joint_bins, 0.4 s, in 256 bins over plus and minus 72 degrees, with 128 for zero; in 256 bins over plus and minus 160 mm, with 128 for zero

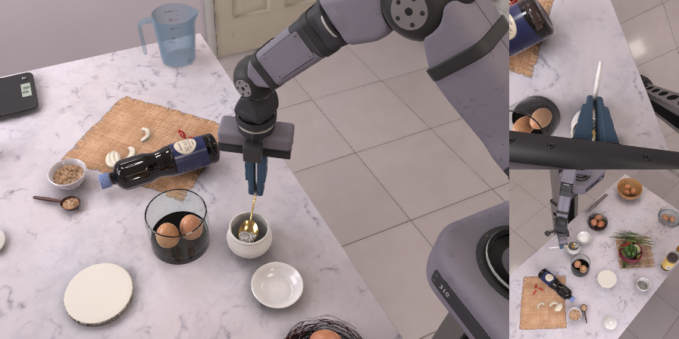R joints 62 42 96 -3 40 64, 269 -407 93, -2 -3 -100, -83 55 0, 6. Torso joints 910. Camera 520 163 809, -27 -63 -73, -92 40 0

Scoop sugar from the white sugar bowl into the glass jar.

132 129 123 136 135 118 1 128
